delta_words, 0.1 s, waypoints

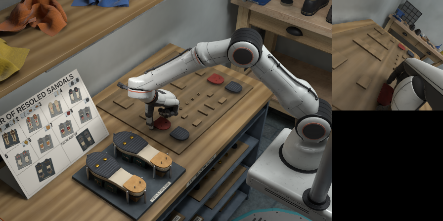R -7 1274 1408, 0 100 -1, 63 1 77, 46, tips 21 20 177, 21 113 178, 9 62 105, -14 57 94, -31 55 85. Base. Camera 2130, 1 66 76, 100 -2 0

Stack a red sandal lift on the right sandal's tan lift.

R down 4 tipaway 0 open 1t500500500i500501500m500500500r500500500l500500500 B500500500
